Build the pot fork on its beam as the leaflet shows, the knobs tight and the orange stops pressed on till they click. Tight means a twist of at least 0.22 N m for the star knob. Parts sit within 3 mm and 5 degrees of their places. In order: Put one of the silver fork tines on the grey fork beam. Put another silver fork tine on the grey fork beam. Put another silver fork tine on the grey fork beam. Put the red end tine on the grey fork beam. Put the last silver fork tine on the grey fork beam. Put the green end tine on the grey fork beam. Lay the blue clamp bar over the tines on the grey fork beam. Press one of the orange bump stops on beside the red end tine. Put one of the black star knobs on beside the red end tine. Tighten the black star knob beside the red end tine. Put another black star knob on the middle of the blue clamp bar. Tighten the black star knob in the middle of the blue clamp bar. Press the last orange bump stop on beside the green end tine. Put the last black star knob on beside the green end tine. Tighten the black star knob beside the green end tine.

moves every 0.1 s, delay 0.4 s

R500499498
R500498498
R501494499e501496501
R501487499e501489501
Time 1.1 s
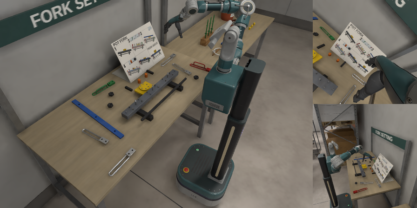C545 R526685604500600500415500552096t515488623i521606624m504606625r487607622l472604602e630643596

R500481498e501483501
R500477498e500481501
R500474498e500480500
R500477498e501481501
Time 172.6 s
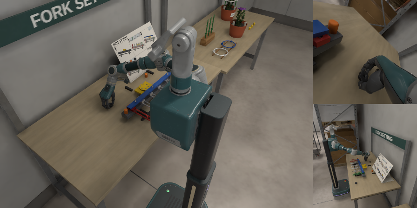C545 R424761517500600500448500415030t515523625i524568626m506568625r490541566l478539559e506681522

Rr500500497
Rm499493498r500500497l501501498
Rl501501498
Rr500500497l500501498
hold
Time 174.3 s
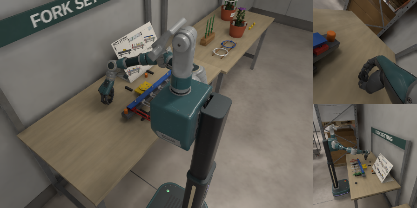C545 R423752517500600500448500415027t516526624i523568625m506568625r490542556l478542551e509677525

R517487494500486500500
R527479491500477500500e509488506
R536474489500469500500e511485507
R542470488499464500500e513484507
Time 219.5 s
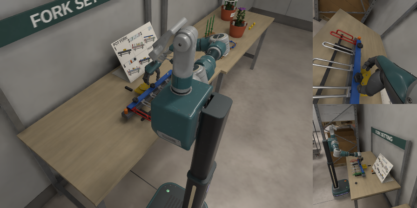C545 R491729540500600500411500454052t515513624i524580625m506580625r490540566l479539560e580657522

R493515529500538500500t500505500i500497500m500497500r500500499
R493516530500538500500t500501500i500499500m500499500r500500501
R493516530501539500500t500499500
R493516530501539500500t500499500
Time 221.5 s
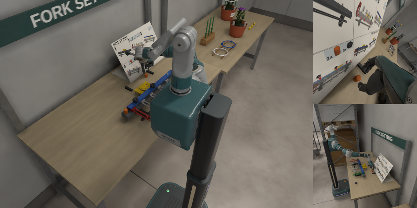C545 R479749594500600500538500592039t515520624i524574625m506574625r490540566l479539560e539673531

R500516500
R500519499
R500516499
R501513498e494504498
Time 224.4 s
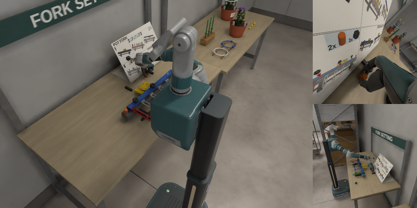C545 R479760594500600500538500593014t515530624i524558625m507560625r490540563l479539557e535677530

R501481498m499492497r500501498l500501498
hold
R500497499
Rr499501499l500501499
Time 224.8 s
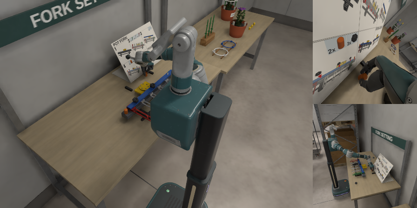C545 R479755594500600500538500593014t515530624i524558625m507560625r490540559l479540554e537675531

hold
hold
R509495498500494500500r500502499
R520491498500487500500
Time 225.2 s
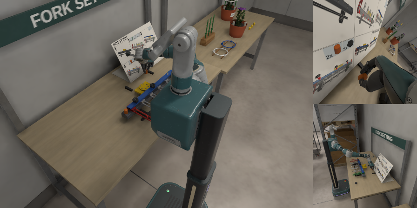C545 R479751594500600500538500593013t515530624i524558625m506560625r491541557l479541552e538674531

R533485497500480500500t502515496
R542481496500474501500
R551477495500469501500t502516495m500491496
R555476494500465500500t501517494i498492497
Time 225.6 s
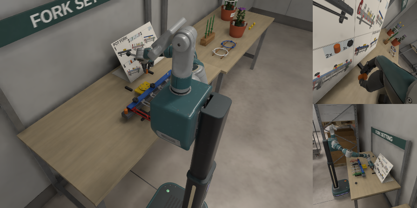C545 R481750594500600500532500595013t515530624i524558625m506560625r490542556l478542551e540673531

R553476494500466500500t501519494i498491497m499489495
R548478494500468501500m499489495
R541482495500471501500
R535488496500474500500
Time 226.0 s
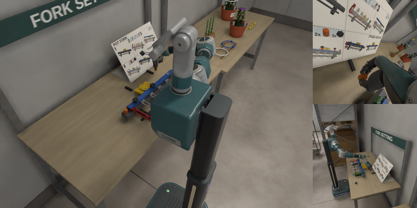C545 R500742593500600500493500600013t516531624i524558625m506560625r490543556l478542551e565665528

R530493497500477500500
R526498497500478500500e512499492
R522507498500477500500
R514513498500480501500
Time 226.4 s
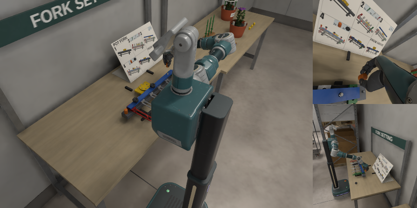C545 R519734591500600500450500587013t516531624i524558625m506560625r490543556l478542551e586654518

R506516498500488501500
R500512498500495500500
R499506498
hold
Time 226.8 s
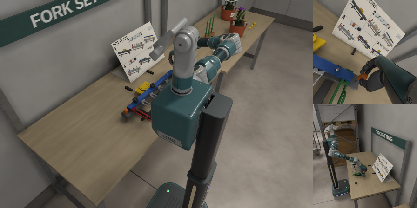C545 R530735591500600500425500566013t516531624i524558625m506560625r490543556l478542551e592653514

R500499497
hold
hold
hold
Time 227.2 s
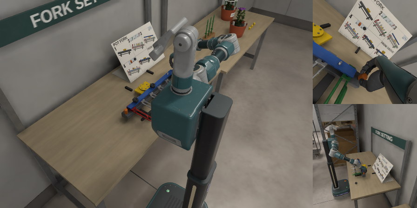C545 R530740591500600500420500561013t516531624i524558625m506560625r490543556l478542551e590654516

hold
R499498498
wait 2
R500500498
R500502498
hold
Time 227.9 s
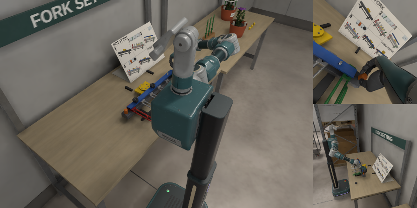C545 R530740591500600500421500561013t516531624i524558625m506560625r490543556l478542551e590654516

hold
hold
R499500497
R499501497
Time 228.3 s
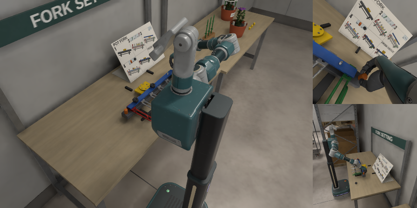C545 R530741591500600500421500561013t516531624i524558625m506560625r490543556l478542551e590654516

R500504498
R500505498
R500503498
hold
hold
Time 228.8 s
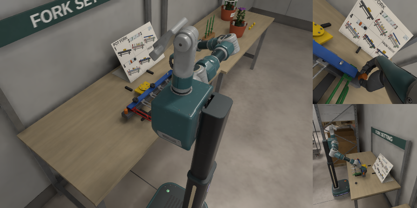C545 R530741590500600500420500561013t516531624i524558625m506560625r490543556l478542551e590654516

Rt500519494i498492497
R499499498
R499501498
R499504498
R499505498
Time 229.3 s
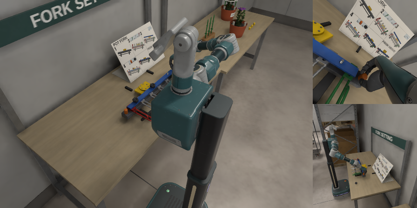C545 R530743590500600500421500561013t516531624i524558625m506560625r490543556l478542551e589655516

R500505498
hold
hold
hold
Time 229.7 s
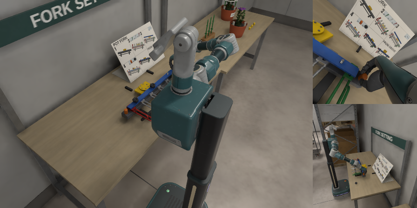C545 R530744590500600500420500561013t515531624i523558625m506560625r490543556l478542551e589655517

R499499499
R499496499
hold
hold
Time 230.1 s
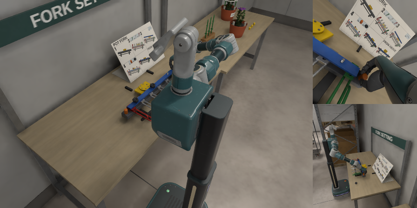C545 R530745590500600500421500561013t515531624i523557625m506560625r490543556l478542551e588655517

R500496498
hold
hold
R499496498
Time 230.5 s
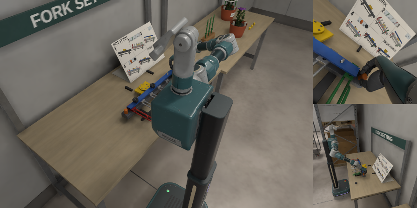C545 R530744590500600500420500561013t515531624i523557625m506560625r490543556l478542551e588655517

R499495498
hold
hold
hold
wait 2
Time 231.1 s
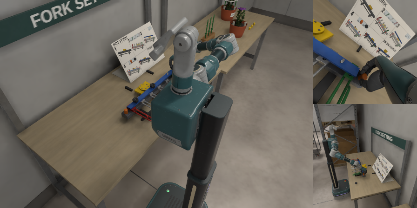C545 R530744590500600500420500561013t515531624i523557625m506560625r490543556l478542551e589655517

hold
R499495498
R499491498
R500489498
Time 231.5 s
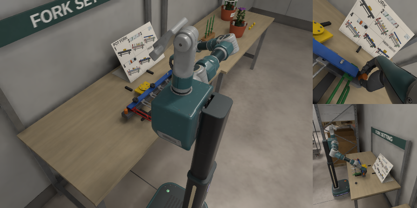C545 R530743591500600500421500561013t515531624i523557625m506560625r490543556l478542551e589655516

R500490498
hold
hold
hold
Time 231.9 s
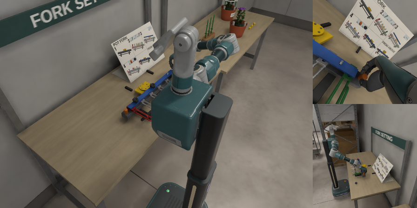C545 R530741590500600500420500561013t515531624i523557625m506560625r490543556l478542551e589655516

R500501498
R501503498501501499500
R501503498
R500500498500500500500
hold
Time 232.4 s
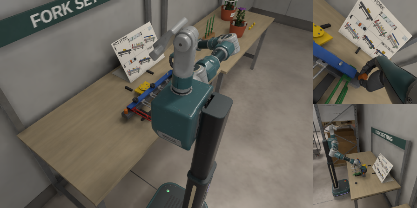C545 R530740591500600500420500561013t515531624i523557625m506560625r490543556l478542551e590654516

hold
R499500498
R499501498
R499503498
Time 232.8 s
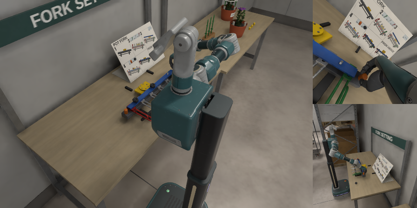C545 R530741590500600500421500561013t515531624i523557625m506560625r490543556l478542551e590654516

R500505498
hold
hold
hold
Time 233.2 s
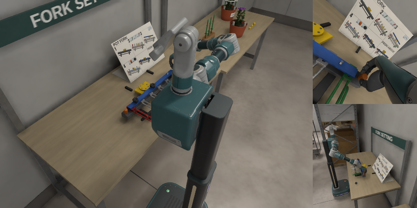C545 R530741590500600500421500561013t515531624i523557625m506560625r490543556l478542551e590654516

R499502498
R499505498
R499506498
R500505498
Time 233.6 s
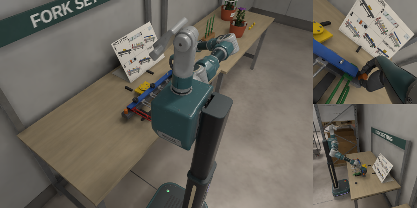C545 R530743591500600500421500561013t515531624i523557625m506560625r490543556l478542551e589655516

hold
hold
hold
R500501498
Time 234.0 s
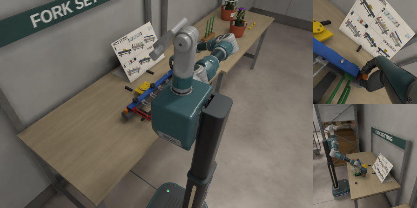C545 R530745590500600500421500561013t515531624i523557625m506560625r490543556l478542551e588655517

R500498498i499494498m500489495
R500497498
hold
hold
R499498498
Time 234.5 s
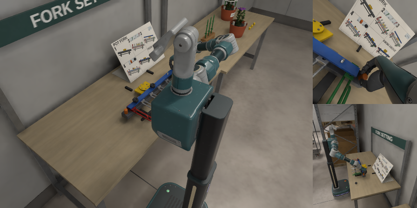C545 R530745590500600500421500561013t515531624i523557625m506560625r490543556l478542551e588655517

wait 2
R499500498
Rt500510498i499497499m500494498
R499500498t500501500i500501500m500500501
Rt500499500m500501500
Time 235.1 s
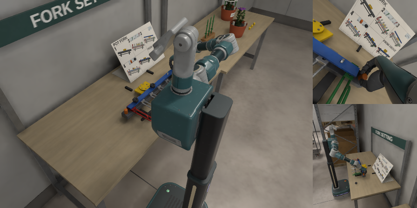C545 R530744590500600500421500561013t515531624i524557625m506560625r490543556l478542551e588655517

Rt500499500i500502500m500502500
Rt500498499i500502500m500502499
Rt500498500i500503500m500503500
Rt500492500i500511500m500509500r500499504l500499501
Rt500490500i500514500m500511500l500498505
Rt500493500m500509500r500498507l500499504
Rt500498500l500499503
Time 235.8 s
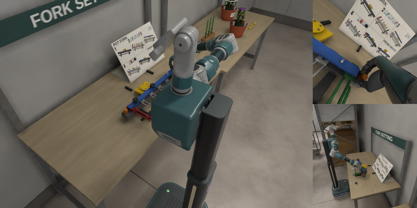C545 R530745590500600500421500561018t515528625i524559625m506562625r490543556l478542551e588655517

Rr500501503l500500502
Rr500500502
Rr500500502l501500502
Rr500499502
